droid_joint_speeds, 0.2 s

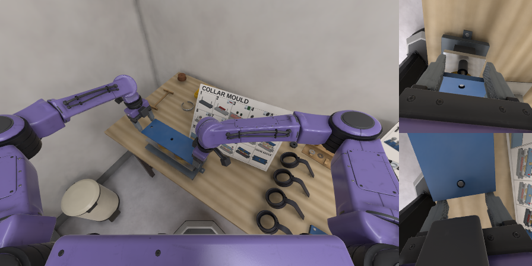R joints 87 28 78 114 -77 -85 56, 406 -7 933, 8 12 -99, 83 -55 0, 66. L joints 94 42 71 76 -48 -89 -68, 576 250 936, -9 -12 -99, 83 -55 0, 67. Torso joints 808. Base. Head 0 55. Camera 123 0 1514, 57 0 -82, 0 -100 0

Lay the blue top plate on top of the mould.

[-0.06, -0.02, -0.05, -0.03, -0.10, 0.06, -0.02, 0.30, -0.08, -0.01, 0.00, -0.04, -0.04, 0.10, -0.07, 0.30, 0.000, 0.000, 0.000, 0.00, 0.00, 0.00]
